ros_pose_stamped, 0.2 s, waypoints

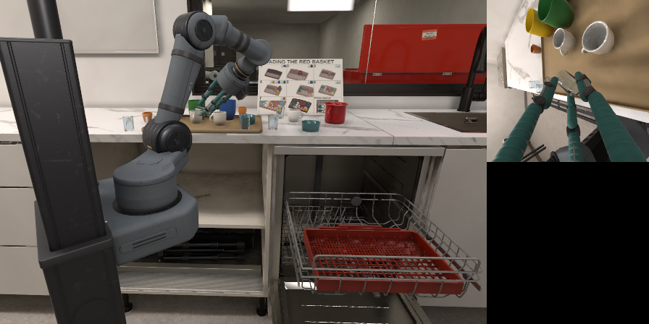R 412 358 789, -28 70 -65, 93 4 -36, 42. Base. Camera -113 -624 958, 55 77 -33, 81 -58 0
pose: {position: {x: 0.4115, y: 0.3583, z: 0.7892}, orientation: {x: -0.679, y: -0.604, z: -0.142, w: 0.393}}
gripper: {position: 0.0420}
base: {forward: 0.0000, left: 0.0000, turn_left: 0.000}

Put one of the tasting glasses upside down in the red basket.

pose: {position: {x: 0.4189, y: 0.3048, z: 0.7962}, orientation: {x: -0.666, y: -0.623, z: -0.155, w: 0.379}}
gripper: {position: 0.0332}
